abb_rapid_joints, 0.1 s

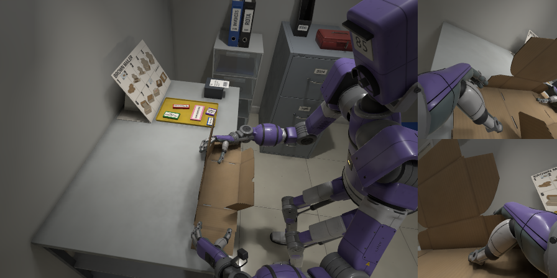R joints 31 12 -7 88 104 -31 -44, 555 -70 29, 37 84 -39, 83 -10 55, 78, tips 27 5 125, 21 101 125, 4 96 125, -13 93 122. L joints 40 38 5 78 95 -74 4, 508 272 56, -13 -87 -47, -99 9 10, 86, tips 15 4 124, 21 -97 126, 4 -97 125, -13 -98 122. Torso joints 422. Base. Camera 519 595 805, 6 -70 -71, -99 -12 4
T_ROB_R: MoveAbsJ [31.1,12.5,-7.0,87.6,104.2,-31.4,-43.7], vmax, fine, tool0;
T_ROB_R: g_MoveTo 78.3;
T_ROB_R: Set_thumb [27.0,4.9,125.4];
T_ROB_R: Set_index [20.9,100.8,125.4];
T_ROB_R: Set_middle [4.1,95.7,125.0];
T_ROB_R: Set_ring [-12.5,92.8,121.9];
T_ROB_L: MoveAbsJ [40.4,37.7,5.3,78.3,95.1,-74.2,3.8], vmax, fine, tool0;
T_ROB_L: g_MoveTo 85.9;
T_ROB_L: Set_thumb [15.2,4.0,124.3];
T_ROB_L: Set_index [20.7,-96.8,125.6];
T_ROB_L: Set_middle [4.4,-97.1,125.4];
T_ROB_L: Set_ring [-12.6,-97.9,121.8];
Set_torso [421.7];
Set_base [0.0,0.0,0.0];

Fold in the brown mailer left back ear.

T_ROB_R: MoveAbsJ [30.9,11.4,-6.5,86.2,104.8,-32.1,-46.2], vmax, fine, tool0;
T_ROB_R: g_MoveTo 87.0;
T_ROB_R: Set_thumb [14.7,-3.9,124.3];
T_ROB_R: Set_index [20.8,100.7,125.8];
T_ROB_R: Set_middle [4.1,95.1,125.0];
T_ROB_R: Set_ring [-12.6,92.6,121.9];
T_ROB_L: MoveAbsJ [57.9,36.9,-4.8,60.8,91.5,-81.0,6.6], vmax, fine, tool0;
T_ROB_L: g_MoveTo 85.8;
T_ROB_L: Set_thumb [15.3,3.9,124.3];
T_ROB_L: Set_middle [4.5,-97.0,125.4];
T_ROB_L: Set_ring [-12.6,-97.7,121.8];
Set_base [0.1,0.2,0.0];
